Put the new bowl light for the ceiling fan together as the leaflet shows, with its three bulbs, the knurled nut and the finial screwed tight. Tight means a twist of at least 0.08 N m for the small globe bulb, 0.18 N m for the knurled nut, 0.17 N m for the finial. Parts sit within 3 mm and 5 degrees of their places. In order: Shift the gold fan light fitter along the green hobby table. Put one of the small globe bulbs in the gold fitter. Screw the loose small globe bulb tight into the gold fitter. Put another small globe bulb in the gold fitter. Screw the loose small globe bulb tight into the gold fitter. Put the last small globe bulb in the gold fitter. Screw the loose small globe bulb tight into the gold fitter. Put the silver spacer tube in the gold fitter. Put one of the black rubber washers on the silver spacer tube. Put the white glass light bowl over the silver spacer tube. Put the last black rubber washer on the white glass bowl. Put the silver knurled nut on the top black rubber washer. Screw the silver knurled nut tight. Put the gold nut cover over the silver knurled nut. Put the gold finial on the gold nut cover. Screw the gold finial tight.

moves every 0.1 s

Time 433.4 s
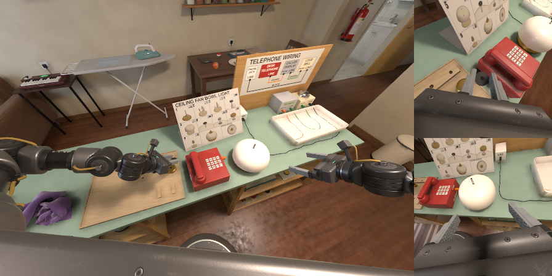C549 R596623326458564564584500555110e662556235 L463643341546567558578500438030e367578299 E505549

L557489527500507500500e550490553
L558491525500507500500
L560492524500507500500
L559495521499507500500
L560495519500507500500
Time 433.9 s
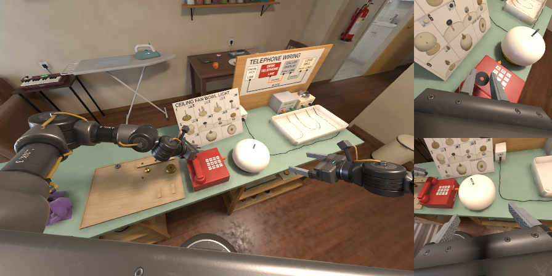C549 R596624326458564564584500555110e662556235 L496639356554567551569500428030e392575322 E505549

L561495517500506500500e556495527
L561496515500506500500
L563496513501506499500
L562498510501506499500
L563498506501505499500
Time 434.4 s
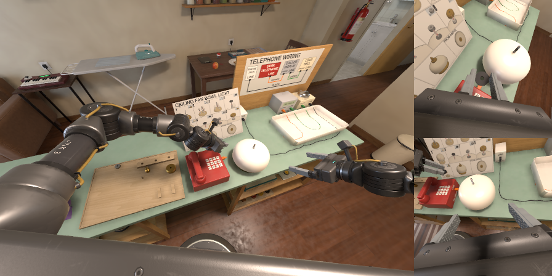C549 R596623326458564564584500555110e662556235 L524637362559567546562500421030e421574332 E505549

L564497502500505499500
L559496496500504499500e556499502
L553494491501503500500
L542494487501503500500
L529495486
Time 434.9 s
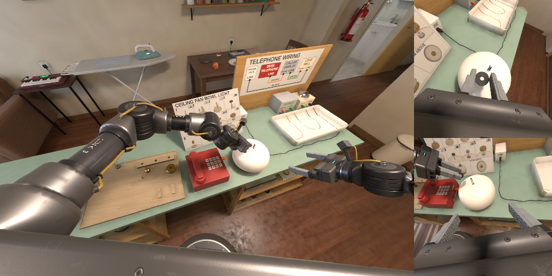C549 R596624326458564564584500555110e662556235 L554635359562566542556500417030e447574333 E505549

L516496490
L508498494
L503499497
hold
L500500499500501499500
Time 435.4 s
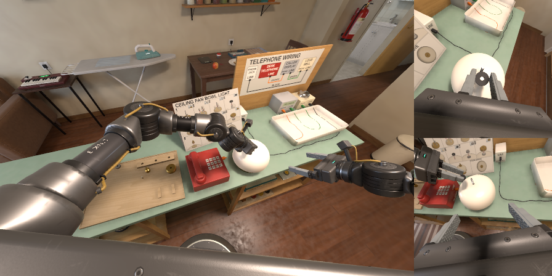C549 R596624326458564564584500555110e662556235 L558634357562566542556500417030e452574332 E505549

L500500500
hold
hold
hold
hold
L508501506
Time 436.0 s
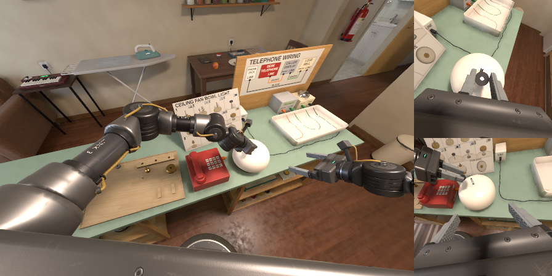C549 R596624326458564564584500555110e662556235 L558634357563566541555499416030e451574332 E505549

L516502512500500501500
L518504513
L514505510
L507506505
L502504501
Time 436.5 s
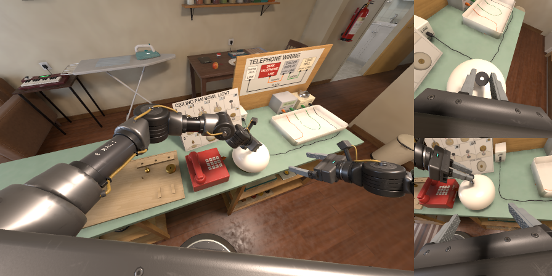C549 R596624326458564564584500555110e662556235 L565637362563566541555500416030e459575331 E505549

L498504500
L499504500
L500504501
L501503500
hold
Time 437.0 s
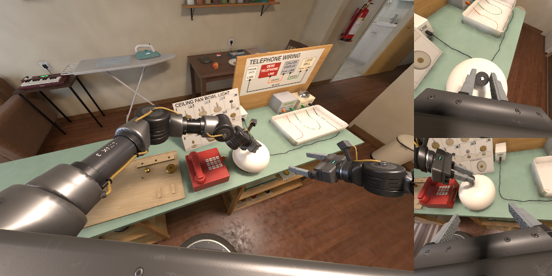C549 R596624326458564564584500555110e662556235 L565638362563566541555500416030e459576330 E505549

hold
hold
L500509500
L500518500
L500519500
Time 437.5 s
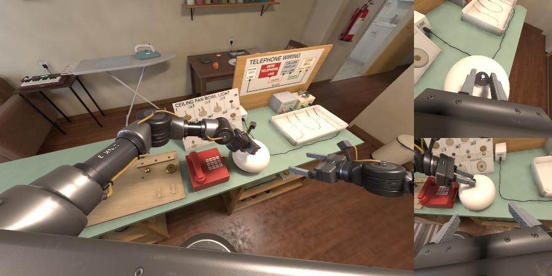C549 R596624326458564564584500555110e662556235 L565643362563566541555500416030e460579330 E505549

L500512500
L500506500
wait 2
L500500500
hold
L500500500500500500515
